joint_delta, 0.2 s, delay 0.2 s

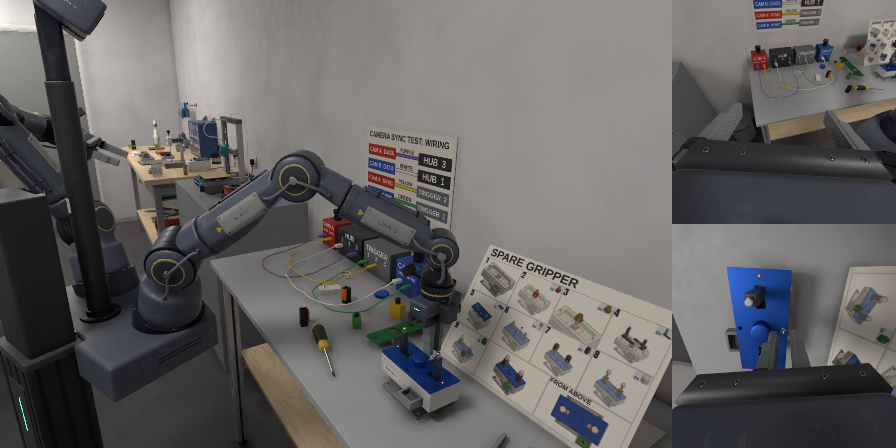R joints 52 39 -17 60 1 64 44, 318 -701 970, -1 0 -100, 96 -29 -1, 15. L joints 25 -31 -29 113 38 86 77, 250 340 1284, 69 -58 -43, -66 -75 -5, 110. Torso joints 590. Base. Camera -452 -1004 1497, 77 56 -30, 59 -81 0

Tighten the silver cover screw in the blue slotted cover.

R562494624498404505028500 B500500500
